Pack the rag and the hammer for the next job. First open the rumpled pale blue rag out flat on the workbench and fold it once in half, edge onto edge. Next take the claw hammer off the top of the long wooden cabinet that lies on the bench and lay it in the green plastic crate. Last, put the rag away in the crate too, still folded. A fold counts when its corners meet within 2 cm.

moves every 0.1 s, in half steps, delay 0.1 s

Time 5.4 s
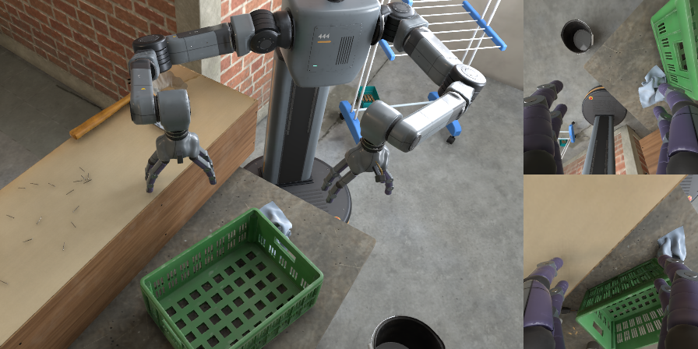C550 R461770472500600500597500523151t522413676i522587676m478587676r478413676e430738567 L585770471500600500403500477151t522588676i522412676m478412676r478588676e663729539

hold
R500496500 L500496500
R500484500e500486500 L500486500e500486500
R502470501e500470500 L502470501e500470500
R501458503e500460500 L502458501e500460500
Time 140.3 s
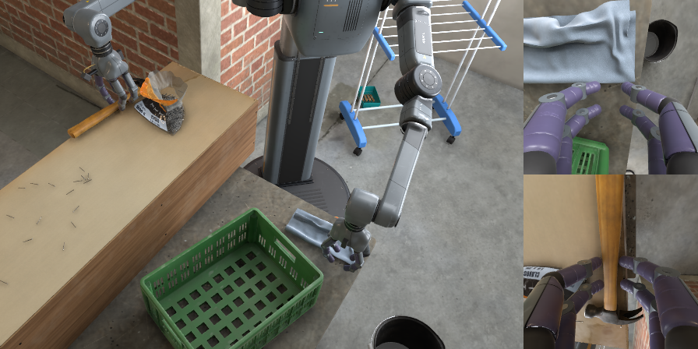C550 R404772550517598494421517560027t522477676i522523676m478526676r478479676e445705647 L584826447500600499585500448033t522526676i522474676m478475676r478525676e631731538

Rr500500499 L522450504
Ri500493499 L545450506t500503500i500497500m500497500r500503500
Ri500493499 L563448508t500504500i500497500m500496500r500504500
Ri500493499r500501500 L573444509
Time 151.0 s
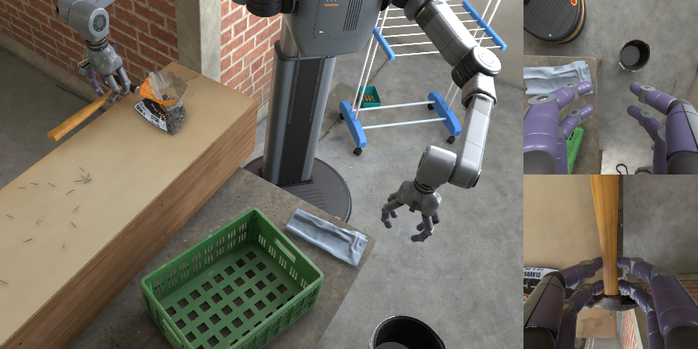C550 R396762546507600503417504555014t522482674i522516674m478519675r478482674e438694638 L622789453500600500585500448059t522540676i522461676m478461676r478539676e672719547

R470468447500502500500
R479468441
R487470429502504501500
R495470413502506501500e472496420
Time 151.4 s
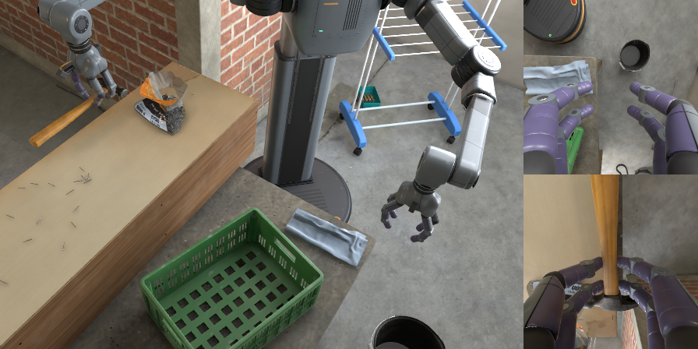C550 R390756534507600503418504557014t522482674i522516674m478519675r478482674e432693625 L622789453500600500585500448059t522540676i522461676m478461676r478539676e672719547

R507472405e475502417
R515476405500504500500
R529480413499506502500
R542488424499506502500
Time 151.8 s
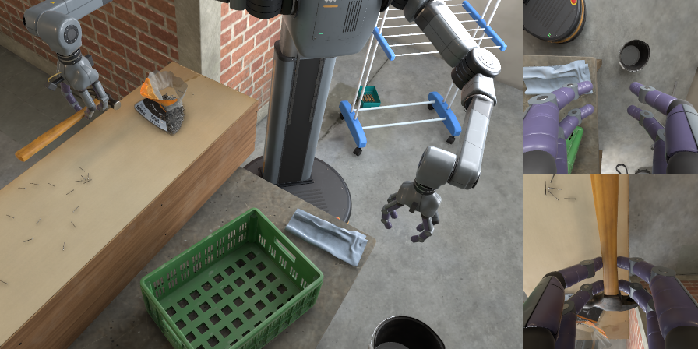C550 R391751513508600503420504560014t522482674i522516674m478519675r478482674e427693608 L622789453500600500585500448059t522540676i522461676m478461676r478539676e672720547

R558492427499504502500
R570498430500504500500e495508449
R582502432500504500500e497510454
R588504434498504499500e499508457
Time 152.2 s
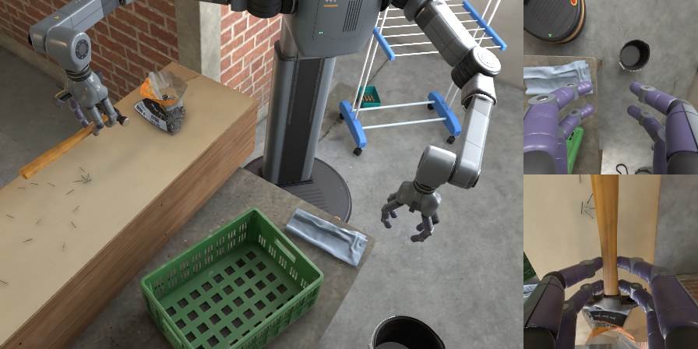C550 R404751497507600503422503563014t522482674i522516674m478519675r478482674e426693597 L622789453500600500585500448059t522540676i522461676m478461676r478539676e672719547

R593506438498506499500
R595504437498506499500
R593506436500504500500
R591504435500504500500
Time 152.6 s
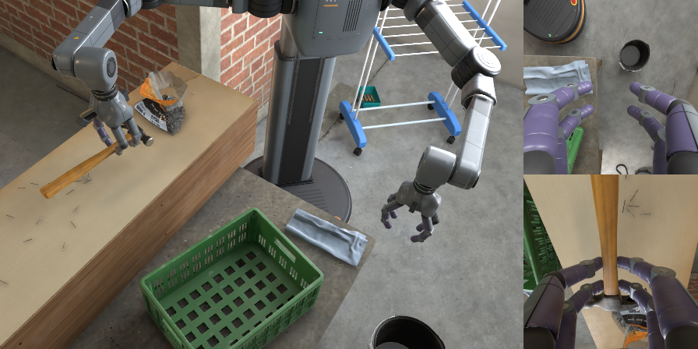C550 R421753484506600502425504565014t522482674i522516674m478519675r478482674e426694589 L622789453500600500585500448059t522540676i522461676m478461676r478539676e672720547

R591504435498506499500
R593506438498506499500
R594508440
R594510440501504498500
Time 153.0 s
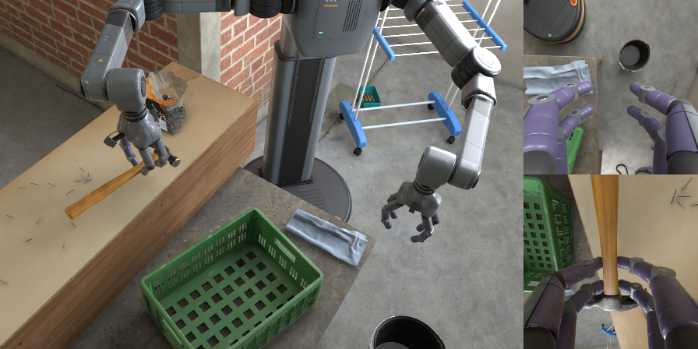C550 R444756468506600501427503569014t522482674i522516674m478519675r478482674e429695570 L622789453500600500585500448059t522540676i522461676m478461676r478539676e672720547

R594512440499504497500
R594512440498504499500
R593510442498504499500r500541476
R597508444496502499500
